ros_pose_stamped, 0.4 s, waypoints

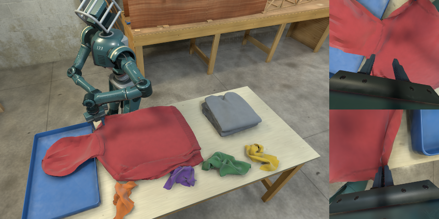R 273 171 835, 6 16 -98, 94 -35 0, 4. L 375 390 1014, 0 0 -100, -100 10 0, 50. Base. Camera 587 1264 1938, -46 -54 -70, -76 65 0
right_pose: {position: {x: 0.2731, y: 0.1707, z: 0.8347}, orientation: {x: -0.818, y: -0.568, z: -0.072, w: 0.048}}
right_gripper: {position: 0.0044}
left_pose: {position: {x: 0.3749, y: 0.3900, z: 1.0136}, orientation: {x: 0.672, y: -0.740, z: 0.001, w: 0.001}}
left_gripper: {position: 0.0496}
base: {forward: 0.0000, left: 0.0000, turn_left: 0.000}

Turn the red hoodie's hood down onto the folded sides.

right_pose: {position: {x: 0.2960, y: 0.1544, z: 0.8355}, orientation: {x: -0.818, y: -0.569, z: -0.072, w: 0.049}}
right_gripper: {position: 0.0000}
left_pose: {position: {x: 0.3745, y: 0.3903, z: 1.0139}, orientation: {x: 0.672, y: -0.740, z: 0.001, w: 0.000}}
base: {forward: -0.0137, left: 0.0028, turn_left: 0.040}
